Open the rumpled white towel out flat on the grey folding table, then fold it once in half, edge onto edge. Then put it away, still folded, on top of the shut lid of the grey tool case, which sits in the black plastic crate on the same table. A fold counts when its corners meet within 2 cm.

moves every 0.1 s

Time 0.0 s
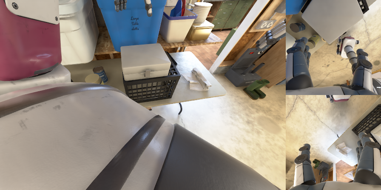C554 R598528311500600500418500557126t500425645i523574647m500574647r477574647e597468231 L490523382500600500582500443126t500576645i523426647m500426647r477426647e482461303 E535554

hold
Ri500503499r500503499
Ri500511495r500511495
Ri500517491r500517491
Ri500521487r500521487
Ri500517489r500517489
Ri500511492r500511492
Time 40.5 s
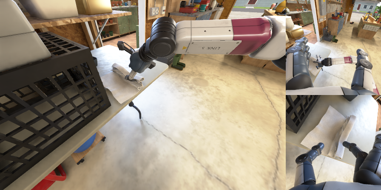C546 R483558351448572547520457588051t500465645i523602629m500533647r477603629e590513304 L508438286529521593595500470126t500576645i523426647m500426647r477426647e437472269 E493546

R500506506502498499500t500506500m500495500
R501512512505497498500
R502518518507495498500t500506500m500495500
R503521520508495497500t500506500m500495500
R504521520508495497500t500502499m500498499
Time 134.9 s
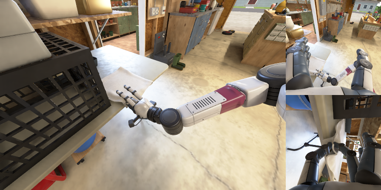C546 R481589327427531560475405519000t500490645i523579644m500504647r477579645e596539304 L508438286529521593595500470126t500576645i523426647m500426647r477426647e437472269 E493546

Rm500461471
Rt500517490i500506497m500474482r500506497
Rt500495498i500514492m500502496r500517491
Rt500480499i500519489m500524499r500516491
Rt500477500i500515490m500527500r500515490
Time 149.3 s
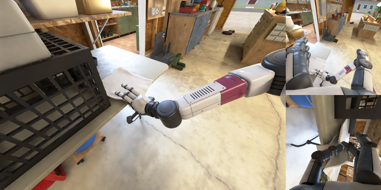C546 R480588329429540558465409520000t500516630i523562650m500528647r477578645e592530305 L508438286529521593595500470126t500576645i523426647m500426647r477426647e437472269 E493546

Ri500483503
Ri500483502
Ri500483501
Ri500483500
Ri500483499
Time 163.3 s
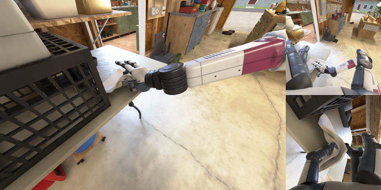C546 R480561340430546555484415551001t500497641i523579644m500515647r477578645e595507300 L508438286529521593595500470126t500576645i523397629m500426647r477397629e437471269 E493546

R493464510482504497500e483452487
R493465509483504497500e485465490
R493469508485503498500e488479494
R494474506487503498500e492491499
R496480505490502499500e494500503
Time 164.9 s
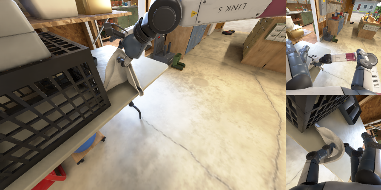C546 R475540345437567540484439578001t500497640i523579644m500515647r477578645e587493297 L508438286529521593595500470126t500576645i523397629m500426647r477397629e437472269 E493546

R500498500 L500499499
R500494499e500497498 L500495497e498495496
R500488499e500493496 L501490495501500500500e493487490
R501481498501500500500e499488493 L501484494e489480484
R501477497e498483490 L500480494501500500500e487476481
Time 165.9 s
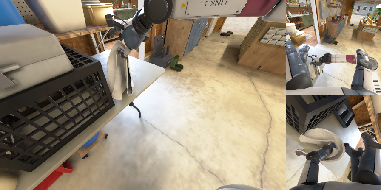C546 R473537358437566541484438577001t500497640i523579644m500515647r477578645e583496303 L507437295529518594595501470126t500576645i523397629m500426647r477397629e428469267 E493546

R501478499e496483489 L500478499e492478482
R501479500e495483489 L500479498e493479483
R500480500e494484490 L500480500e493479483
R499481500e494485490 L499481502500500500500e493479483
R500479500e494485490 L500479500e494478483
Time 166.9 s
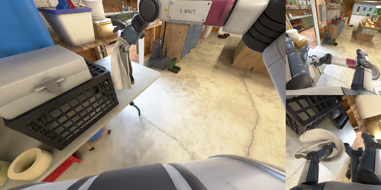C546 R470541382437566541485438577001t500497640i523579644m500515647r477578645e574505315 L503440320529518594595501470126t500576645i523397629m500426647r477397629e419472272 E493546

R500480501e493486491 L500480503e497477485
R500480501500500500500e493485492 L500479502e497476484
R500483501e493486493 L500481503e497478486
R500485501499500500500e493487494 L499483504499500500500e497479488
R500483502e493487494 L499481504e498477488
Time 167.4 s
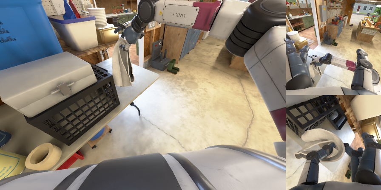C546 R469543392437566541485438577001t500497640i523579644m500515647r477578645e569512321 L502442331529520594595501470126t500576645i523397629m500426647r477397629e417473274 E493546

R500481501e493486495 L499480503e498475487
R500483500e494487495 L500482502e497476487
R500488501499500500500e495489497 L499487503499500500500e496478489
R500492502e496493498 L499491503e496482491
Re498498500 L500496502e497489492
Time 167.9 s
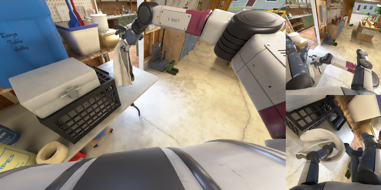C546 R468547398437567540484439578001t500497640i523579644m500515647r477578645e566516324 L501446338529521593595500470126t500576645i523397629m500426647r477397629e414471273 E493546

L500499501e499496495
R500499500
hold
hold
hold
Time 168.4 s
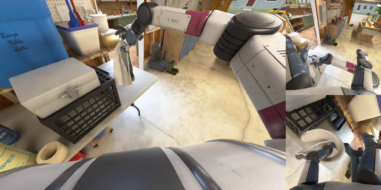C546 R468547398437567540485439578001t500497640i523579644m500515647r477578645e566516324 L501445338529521593595500470126t500576645i523397629m500426647r477397629e414470272 E493546

hold
hold
hold
hold
hold
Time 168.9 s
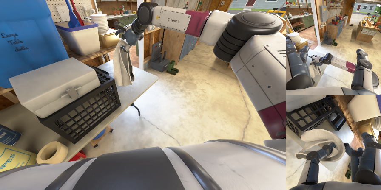C546 R468547398437567540485439578001t500497640i523579644m500515647r477578645e566516324 L501445338529521593595500470126t500576645i523397629m500426647r477397629e414470272 E493546

hold
hold
hold
hold
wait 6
R503494499498502500500 L496507500500501500500t500493500m500507500
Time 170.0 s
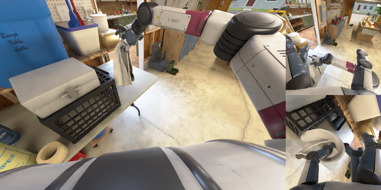C546 R468547398437567540485439578001t500497640i523579644m500515647r477578645e566516324 L501445338529521593595500470126t500576645i523397629m500426647r477397629e414470272 E493546

R506488498495505500500 L492516499500502500500t500488500m500512500
R509483498493507500500 L486523499500503499500t500489500m500511500
R510479497491508500500 L484528499500504499500t500491499m500511499
R513474497489509500500 L483532499500505500500t500493500m500511500
R515471495488511500500m500485494 L482534499499505501500t500494500m500511500
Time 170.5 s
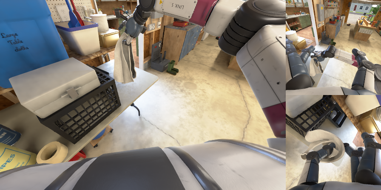C546 R473538397442572538495451587000t500497640i523579644m500515647r477578645e565510322 L494458337535520592593500464101t500562645i523397629m500443647r477397629e401477273 E493546

R517468495487512501500 L481534499499505500500t500494500m500512500
R517466495487512501500 L482534499499505500500t500493499m500512500
R516468495487513502500m500485494 L482535499500505500500t500492499m500512500
R515470495488513503500 L482535499500505500500t500492500m500512500e473528499
R514473495490514504500 L483535499499505500500t500491500m500512500e474529498
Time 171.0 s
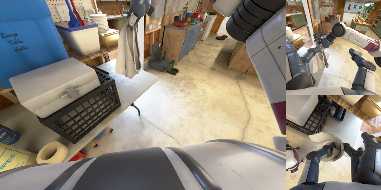C546 R482521394448578533518472594000t500498640i523579644m500516647r477578645e563500319 L485477337543520588590500456074t500552645i523397629m500461647r477397629e385491272 E493546

R513474495491514505500 L485536501499505501500t500491500m500505500e475528496
R513475495490514506500m500485494 L487537501499505501500t500490500m500505500e479527496
R513474494490514506500 L489537502499504500500t500491500m500503500
R512474494490515506500 L492538503499504500500t500490500
R512474494491514506500 L494538503499504500500t500500499m500502500
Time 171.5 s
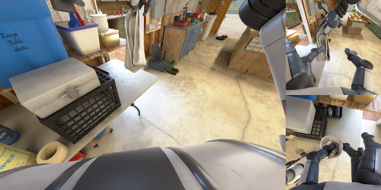C546 R489509391448579533542490590000t500499640i523579644m500517647r477578645e564494315 L479494337549521584586500450056t500541645i523397629m500468647r477397629e375505270 E493546

R512476495492513505500 L496538504499504501500t500493499i500501501m500513497r500501501
R511479496492512505500 L497538504499503501500t500497500i500500499m500501500r500500499
R509482496493510504500 L498539505499503501500t500495500
R507486497495507503500m500485494 L498539505499503500500t500498500i500499499m500496501r500499499e492525501
R504489498497505502500 L498538504500504500500t500497500m500497500e494527501
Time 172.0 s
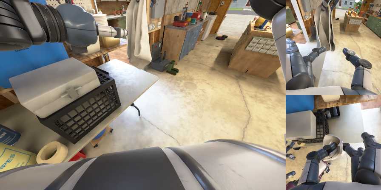C546 R494497389448579533561507579000t500499639i523579644m500517648r477578645e564489312 L477515339554523581583500444046t500535645i523400632m500472647r477400632e370517270 E493546

R503493498498504501500 L497537504500503500500t500497500i500497498r500497498e494524500
R502496499 L497533504499503501500i500497497r500497497e495519498
R501498500499501501500 L499527503i500498498r500498498e495517499
R500500500 L499520503499502500500
R500501500500500500500 L499514502
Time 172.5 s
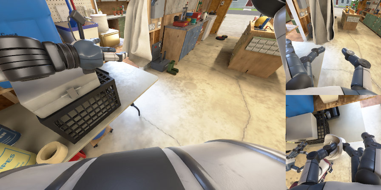C546 R495495388448579533565511576000t500499639i523579644m500517647r477578645e563488311 L476533341559524577580500440045t500532645i523398629m500470646r477398629e367527269 E493546

L499507500
hold
hold
hold
hold
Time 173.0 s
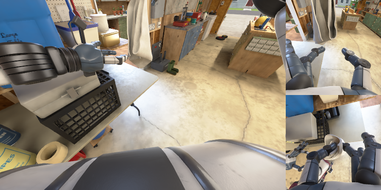C546 R495495388448579533564511576000t500499639i523579644m500517647r477578645e564488311 L476535341559524577579499439045t500532645i523397629m500470646r477397629e367528269 E493546

R500499500 E500499
E509485
E526458
R500500500 E545429
E556413
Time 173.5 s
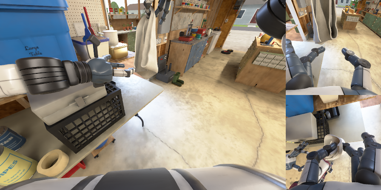C537 R510498386452579538571511569000t500499639i523579644m500517647r477578645e570491303 L486538341566524571574499432045t500532645i523397629m500470646r477397629e371531279 E498537

E552419
E535445
hold
hold
hold
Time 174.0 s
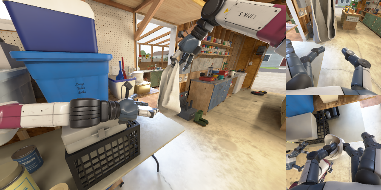C521 R539504379459579546583511555000t500499639i523579644m500517647r477578645e583497286 L507544339578524558560499420045t500532645i523397629m500470646r477397629e382537300 E509521

hold
hold
hold
hold
hold
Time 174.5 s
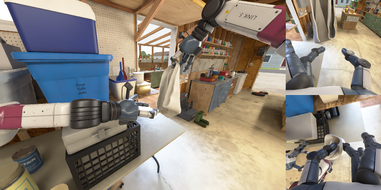C520 R539504379459579546583511555000t500499639i523579644m500517647r477578645e583498286 L507544339578524558559499420045t500532645i523397629m500470646r477397629e383537300 E509520

hold
hold
hold
hold
hold
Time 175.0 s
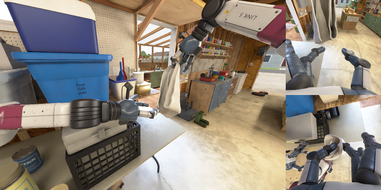C520 R539504379459579546583511555000t500499639i523579644m500517647r477578645e583498286 L507544339578524558560499420045t500532645i523397629m500470646r477397629e383537300 E509520

hold
hold
L507500504499499503500
L515499508497498505500
L522499512494497507500
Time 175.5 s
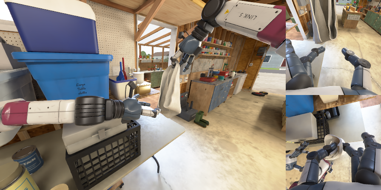C520 R539504379460579546583510555000t500499639i523579644m500517647r477578645e583498286 L510544341576528558561500420045t500532645i523397629m500470646r477397629e387535303 E509520

L525499514493497508500
L524499513494497508500
L521501512495497507500
L517503511497498505500
L514504510499499502500
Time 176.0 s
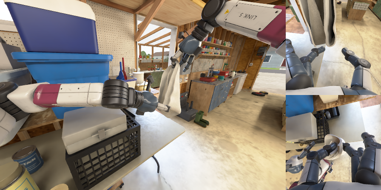C520 R539504379460579546583511555000t500499639i523579644m500517647r477578645e583498286 L522545348569543558564500423045t500532645i523397629m500470646r477397629e402525311 E509520

L513505509
L512507510
L512507510500500500500e512506507
L512507510e513506507
L511507509e512507506
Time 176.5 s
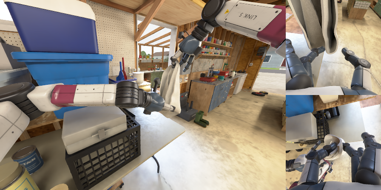C520 R539504379460579546583511555000t500500639i523579644m500517647r477578645e583497286 L528548353569544558565500424045t500532645i523397629m500470646r477397629e409527315 E509520

L509506507
L505504504
hold
hold
hold
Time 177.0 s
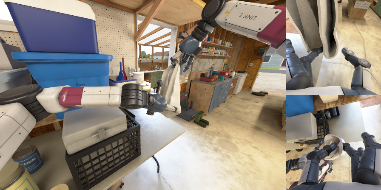C521 R539504379459579546583511555000t500500639i523579644m500517647r477578645e583498286 L531550355569543558565500424045t500532645i523397629m500470646r477397629e411528316 E509520

hold
hold
Lt500499500m500501500
Lt500495500m500505500
hold
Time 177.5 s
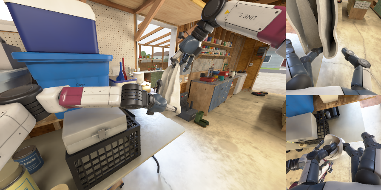C520 R539504379459579546583511555000t500500639i523579644m500517647r477578645e583498286 L531550355569543558565500424043t500531645i523397629m500471646r477397629e411529316 E509520

Lt500495500m500505500
Lt500495500m500504500
Lt500495500m500504500
Lt500495500m500504500
Lt500495500m500504500
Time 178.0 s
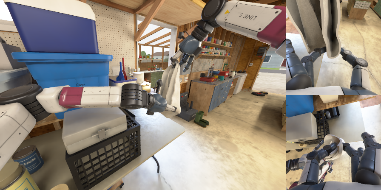C520 R539504379459579546583511555000t500500639i523579644m500517647r477578645e583498286 L531550355569543558565500424029t500524645i523397629m500478646r477397629e411529316 E509520

Lt500495500m500504500
Lt500495500m500504500
Lt500495500m500504500
Lt500495500m500504500
Lt500495500m500504500
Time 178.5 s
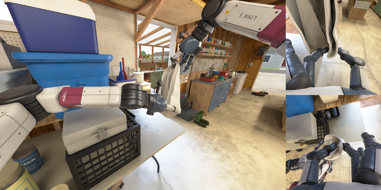C520 R539504379459579546583511555000t500500639i523579644m500517647r477578645e583498286 L531550355569543558565500424018t500518645i523397629m500483646r477397629e411529316 E509520

Lt500495500m500504500
Lt500495500m500504500
Lt500495500m500504500
Lt500495500m500505500
Lt500495500m500505500
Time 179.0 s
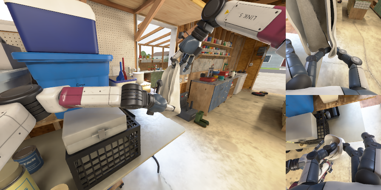C520 R539504379459579546583511555000t500500639i523579644m500517647r477578645e583498286 L531550355569543558565500424006t500511646i523397629m500488647r477397629e411528316 E509520

Lt500495500m500506500
Lt500494499m500507499
Lt500496498m500505498
Lt500485493i500503503m500521490r500503503
Lt500476487i500506505m500535479r500506505
Lt500471483m500541472
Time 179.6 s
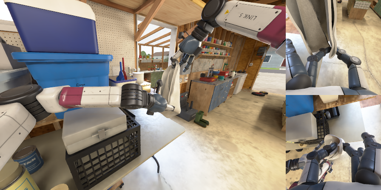C520 R539504379459579546583511555000t500499639i523579644m500517647r477578645e583498286 L531550355569543558565500424003t500510646i523400631m500489647r477400631e411528316 E509520

Li500506505r500506505
Li500506505r500506505
Li500507505r500507505
Li500506505r500506505
hold
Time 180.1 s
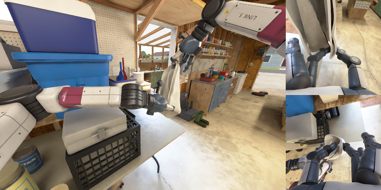C520 R539504379459579546583511555000t500499639i523579644m500517647r477578645e583498286 L531550355569543558565500424003t500510646i523408638m500490647r477408638e411529316 E509520

Li500504502r500504502
Li500502501r500502501
hold
hold
hold
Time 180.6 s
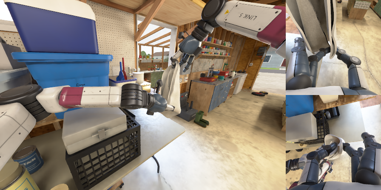C520 R539504379459579546583511555000t500499639i523579644m500517647r477578645e583498286 L531550355569543558565500424003t500510646i523416643m500490647r477416643e411529316 E509520

hold
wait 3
Li500494496r500494496
hold
hold
Li500510506r500510506
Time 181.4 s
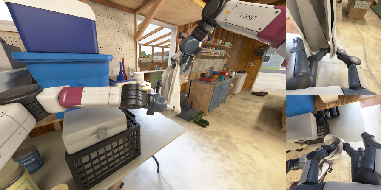C520 R539504379459579546583511555000t500499639i523579644m500517647r477578645e583498286 L531550355569543558565500424003t500510646i523414642m500490647r477414642e411529316 E509520

hold
hold
Li500504502r500504502
hold
hold
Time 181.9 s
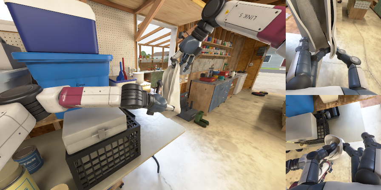C520 R539504379459579546583511555000t500499639i523579644m500517647r477578645e583498286 L531550355569543558565500424003t500510646i523427649m500490647r477427649e411529316 E509520

hold
Li500501500
Lr500501500
R500499500499502501500 L498498499500500501500i500502501
R499499501498505503500 L496496497501499502500i500505502r500502501
